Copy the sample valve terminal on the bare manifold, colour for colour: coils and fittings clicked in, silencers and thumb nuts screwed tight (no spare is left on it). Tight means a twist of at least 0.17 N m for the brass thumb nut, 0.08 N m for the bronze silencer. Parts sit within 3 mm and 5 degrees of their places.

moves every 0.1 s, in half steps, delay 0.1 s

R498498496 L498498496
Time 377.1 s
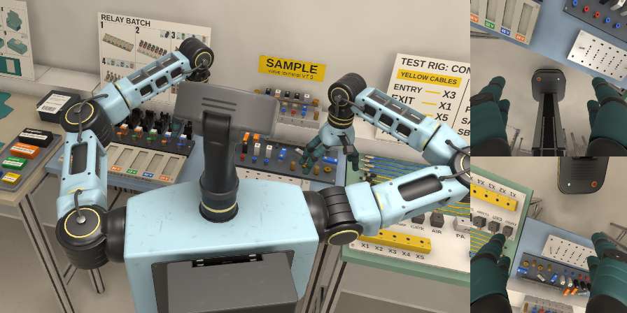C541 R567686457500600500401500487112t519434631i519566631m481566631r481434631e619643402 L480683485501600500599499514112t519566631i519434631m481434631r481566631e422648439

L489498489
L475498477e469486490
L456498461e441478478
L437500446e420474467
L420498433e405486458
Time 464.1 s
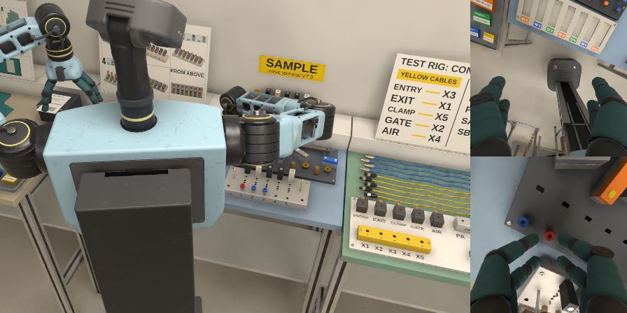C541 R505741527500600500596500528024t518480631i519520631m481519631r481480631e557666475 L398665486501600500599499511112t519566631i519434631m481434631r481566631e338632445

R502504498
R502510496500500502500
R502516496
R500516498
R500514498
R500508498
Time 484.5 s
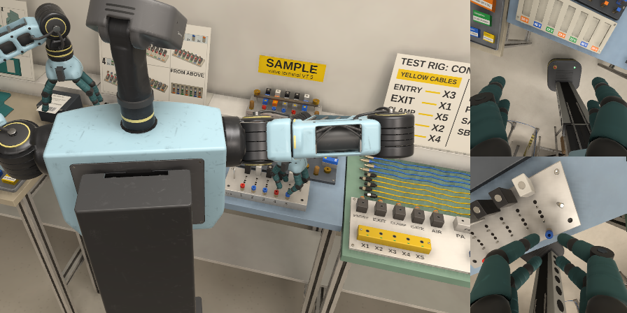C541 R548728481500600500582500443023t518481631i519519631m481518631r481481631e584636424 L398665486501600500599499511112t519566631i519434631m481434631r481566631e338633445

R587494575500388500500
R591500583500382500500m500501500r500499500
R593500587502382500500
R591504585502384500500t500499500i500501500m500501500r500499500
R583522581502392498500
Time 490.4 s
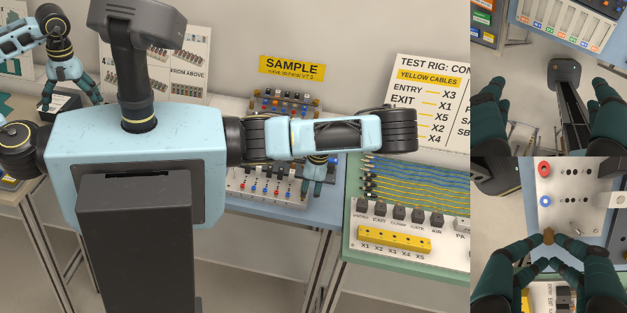C541 R565734477500600500525500597013t518486631i519515631m481508628r481492628e583631421 L399665486501600500599499511112t519566631i519434631m481434631r481566631e338633445

hold
R500502498
R500506498
R500508498
R498508498
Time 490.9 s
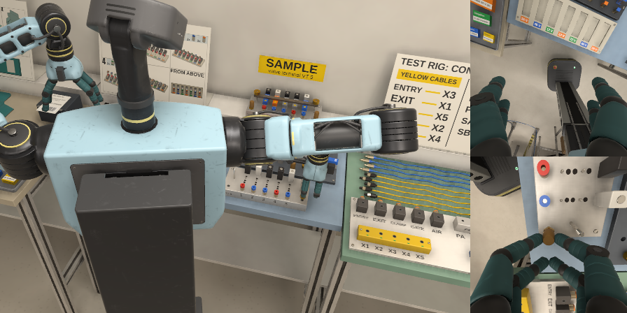C541 R565735477500600500525500597013t518486631i519515631m481508628r481492628e583632421 L399665486501600500599499511112t519566631i519434631m481434631r481566631e338633445

R498508498
R498506498
R498504498
hold
hold
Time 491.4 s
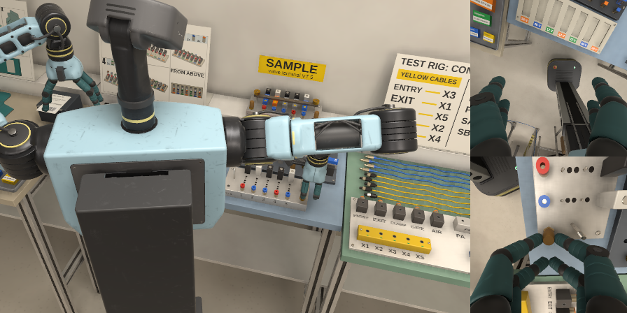C541 R565737477500600500525500597013t518486631i519515631m481508628r481492628e583632422 L399665486501600500599499511112t519566631i519434631m481434631r481566631e338633445

hold
R498502498
hold
R498502496500508500500
R498500494500518500500
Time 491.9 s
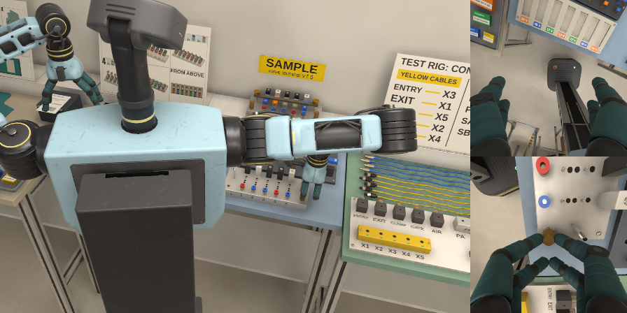C541 R565737477500600500525500597013t518486631i519515631m481508628r481492628e583633422 L399665486501600500599499511112t519566631i519434631m481434631r481566631e338633445

R498500492500532500500
R496500492500550500500
R491500489502578500500
R487500485502606500500
R483500485500624500500e501504488
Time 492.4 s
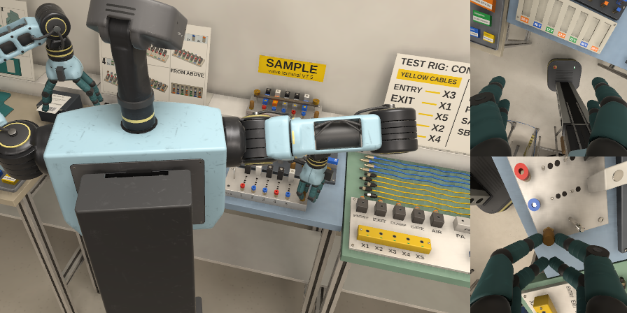C541 R564737476500600500559500581013t518486631i519515631m481508628r481492628e583632422 L399665486501600500599499511112t519566631i519434631m481434631r481566631e338633445

R481500487500632502500
R477500491500634502500
R478500493500634500500
R476500499500634500500
R476500501500634500500
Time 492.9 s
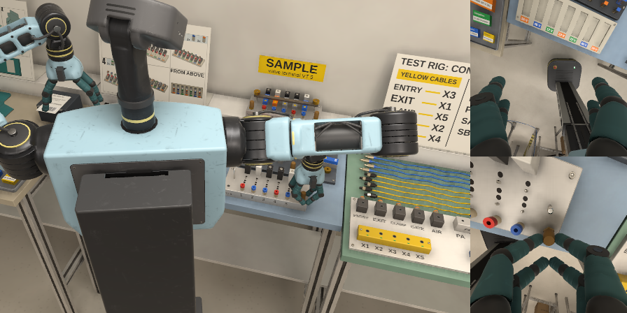C541 R559737474500600500600500496013t518486631i519515631m481508628r481492628e583633420 L399665486501600500599499511112t519566631i519434631m481434631r481566631e338633445

R478500505500634500500
R482500507500626500500e502518508
R488500505500590500500
R492498502
R496496498
